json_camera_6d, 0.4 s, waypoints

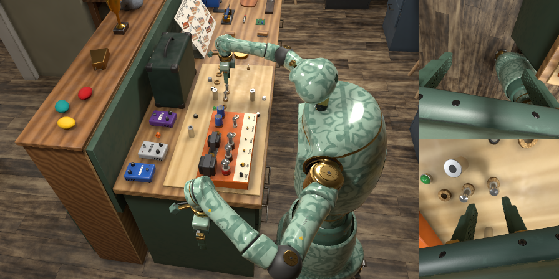R 90 -317 1875, 9 68 73, 18 -73 66, 40. L -9 286 1155, 8 68 73, 18 -73 66, 110. Base. Camera 2079, -8 -68 -73
{"right": {"position": [0.090, -0.317, 1.875], "rotation": [-0.979, -0.077, 0.189, 0.185, -0.729, 0.659], "gripper": 0.040}, "left": {"position": [-0.009, 0.286, 1.155], "rotation": [-0.981, -0.073, 0.180, 0.175, -0.731, 0.659], "gripper": 0.110}, "base": [0.000, 0.000, 0.000]}

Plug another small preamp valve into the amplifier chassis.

{"right": {"position": [0.091, -0.311, 1.899], "rotation": [-0.978, -0.087, 0.191, 0.192, -0.735, 0.650], "gripper": 0.040}, "left": {"position": [-0.009, 0.286, 1.155], "rotation": [-0.981, -0.072, 0.180, 0.175, -0.731, 0.659], "gripper": 0.110}, "base": [0.000, 0.000, 0.000]}
